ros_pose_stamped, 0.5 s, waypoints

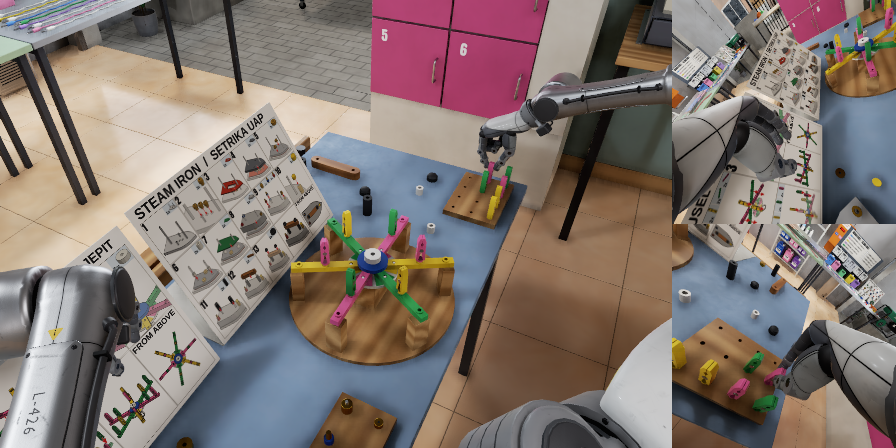R 766 -349 69, 0 0 -100, 84 55 0, 0, tips 17 38 134, 17 60 135, 7 48 74, -11 43 65. L 484 532 244, 0 0 -100, -92 40 0, 32, tips 15 -27 134, 25 -75 135, 7 -75 135, -11 -44 71. Base. Camera -8 464 804, 68 -34 -66, -46 -89 -2
right_pose: {position: {x: 0.7657, y: -0.3486, z: 0.0687}, orientation: {x: 0.474, y: 0.880, z: 0.001, w: 0.001}}
right_gripper: {position: 0.0000}
right_thumb: {thumb_x: 0.0165, thumb_y: 0.0380, thumb_z: 0.1335}
right_index: {index_x: 0.0175, index_y: 0.0599, index_z: 0.1347}
right_middle: {middle_x: 0.0068, middle_y: 0.0475, middle_z: 0.0737}
right_ring: {ring_x: -0.0107, ring_y: 0.0435, ring_z: 0.0653}
left_pose: {position: {x: 0.4836, y: 0.5322, z: 0.2440}, orientation: {x: -0.548, y: 0.837, z: -0.001, w: 0.001}}
left_gripper: {position: 0.0322}
left_thumb: {thumb_x: 0.0146, thumb_y: -0.0265, thumb_z: 0.1342}
left_index: {index_x: 0.0253, index_y: -0.0748, index_z: 0.1351}
left_middle: {middle_x: 0.0067, middle_y: -0.0752, middle_z: 0.1354}
left_ring: {ring_x: -0.0108, ring_y: -0.0436, ring_z: 0.0714}
base: {forward: 0.0000, left: 0.0000, turn_left: 0.000}

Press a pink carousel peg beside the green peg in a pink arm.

right_pose: {position: {x: 0.7659, y: -0.3483, z: 0.0728}, orientation: {x: 0.474, y: 0.880, z: 0.000, w: 0.001}}
right_thumb: {thumb_x: 0.0191, thumb_y: 0.0639, thumb_z: 0.1223}
right_index: {index_x: 0.0225, index_y: 0.0347, index_z: 0.1227}
right_middle: {middle_x: 0.0068, middle_y: 0.0477, middle_z: 0.0689}
right_ring: {ring_x: -0.0108, ring_y: 0.0455, ring_z: 0.0604}
left_pose: {position: {x: 0.4837, y: 0.5323, z: 0.2439}, orientation: {x: -0.548, y: 0.837, z: -0.001, w: 0.001}}
left_gripper: {position: 0.0321}
left_thumb: {thumb_x: 0.0144, thumb_y: -0.0258, thumb_z: 0.1342}
left_index: {index_x: 0.0253, index_y: -0.0740, index_z: 0.1351}
left_middle: {middle_x: 0.0067, middle_y: -0.0756, middle_z: 0.1354}
left_ring: {ring_x: -0.0108, ring_y: -0.0436, ring_z: 0.0715}
base: {forward: -0.0001, left: 0.0002, turn_left: 0.000}
